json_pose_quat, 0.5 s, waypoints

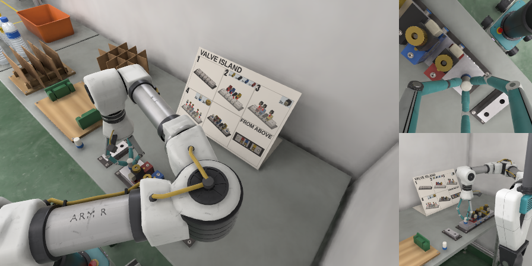R 395 -96 76, 0 0 -100, -25 97 0, 17, tips 0 -14 199, 14 8 199, -12 7 199. Base. Camera 215 -532 696, 51 42 -75, 65 -76 2
{"arm": {"position": [0.395, -0.096, 0.076], "rotation": [0.001, 0.128, -0.992, 0.000], "gripper": 0.017, "thumb": [0.000, -0.014, 0.199], "index": [0.014, 0.008, 0.199], "middle": [-0.012, 0.007, 0.199]}, "base": [0.000, 0.000, 0.000]}

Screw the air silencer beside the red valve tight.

{"arm": {"position": [0.395, -0.095, 0.077], "gripper": 0.028, "thumb": [0.000, -0.021, 0.200], "index": [0.018, 0.010, 0.199], "middle": [-0.017, 0.010, 0.200]}}
